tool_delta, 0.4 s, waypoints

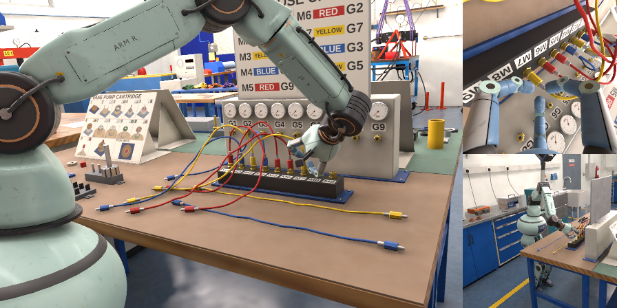R 176 282 963, -23 58 78, -17 -81 56, 20, tips 0 -18 132, 16 9 132, -16 9 132. Base. Camera 1179, -2 25 97, 100 9 0

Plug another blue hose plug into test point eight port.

R495455387548507475499t500501500i501500500m500500500 B500500500
